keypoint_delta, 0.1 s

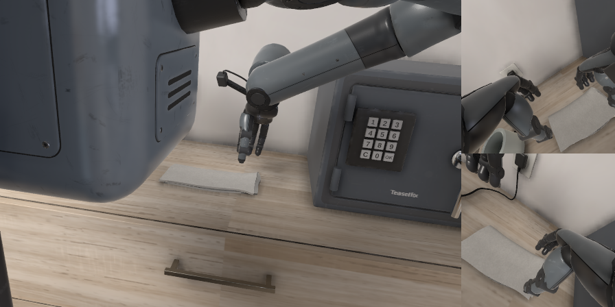R 53 288 769, -14 98 -13, 12 15 98, 70, tips 16 3 124, 28 90 125, 6 90 125, -16 90 121. L -98 197 782, 13 99 2, -18 4 -98, 69, tips 17 -4 123, 27 -90 124, 6 -90 125, -16 -90 121. Camera 370, 3 36 93, 100 -8 0

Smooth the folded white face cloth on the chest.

R497455483505511525503494518t500500500i500500500m500500500r500500501 L500500499499500497501499505t500500500i500500500m500500500r500500500
